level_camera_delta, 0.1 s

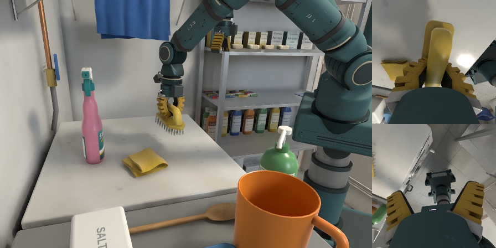R 145 81 1072, 0 100 0, 45 0 89, 87. L -43 267 811, -3 100 -1, 88 3 47, 1. Camera 375, 1 35 94, 100 -4 0

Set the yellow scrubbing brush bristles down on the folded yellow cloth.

R500500500 L495498481499468503499
